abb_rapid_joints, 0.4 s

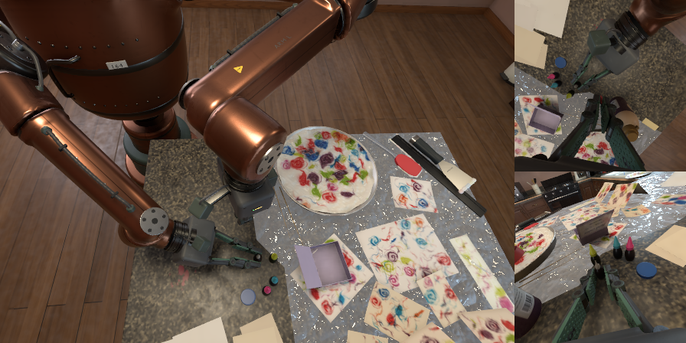R joints 102 -10 -132 36 -133 -27 -96, 626 368 23, 16 84 -52, 98 -19 0, 19. L joints 89 77 -83 108 102 -82 158, 567 345 159, -2 -1 -100, -94 -34 2, 5. Torso joints 454. Camera 763 323 684, -49 10 -87, 8 99 7
T_ROB_R: MoveAbsJ [102.3,-9.9,-131.9,35.7,-133.1,-26.6,-96.1], vmax, fine, tool0;
T_ROB_R: g_MoveTo 18.9;
T_ROB_L: MoveAbsJ [88.7,77.3,-82.5,108.3,102.3,-82.5,157.9], vmax, fine, tool0;
T_ROB_L: g_MoveTo 4.9;
Set_torso [454.5];

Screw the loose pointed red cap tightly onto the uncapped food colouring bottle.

T_ROB_R: MoveAbsJ [102.3,-9.8,-131.9,35.8,-133.1,-26.7,-96.2], vmax, fine, tool0;
T_ROB_R: g_MoveTo 0.4;
T_ROB_L: MoveAbsJ [84.1,70.7,-84.5,94.1,98.5,-78.7,162.5], vmax, fine, tool0;
T_ROB_L: g_MoveTo 0.0;
